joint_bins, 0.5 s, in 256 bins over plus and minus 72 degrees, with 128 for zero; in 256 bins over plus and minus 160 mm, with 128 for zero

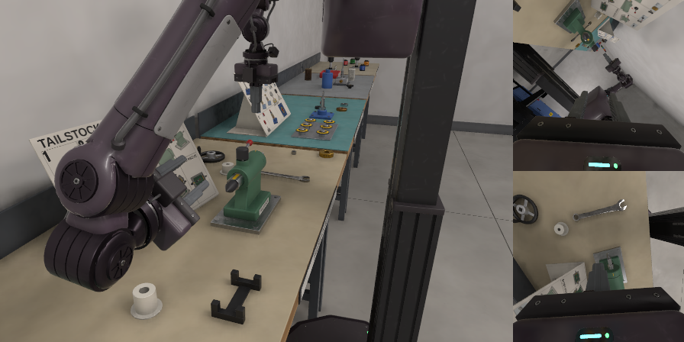R joints 100 29 -112 128 -71 -4 112, 319 -83 251, 0 0 -100, -96 26 0, 0. L joints 83 76 -147 63 -20 113 -37, 288 447 269, -9 -100 0, 71 -6 71, 40. Torso joints 931. Base. Camera 61 931 494, 23 -90 -38, -97 -25 0

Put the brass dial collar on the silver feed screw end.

124 152 116 143 131 112 122 0 129 128 128 128 128 128 128 92 128 128 128 128
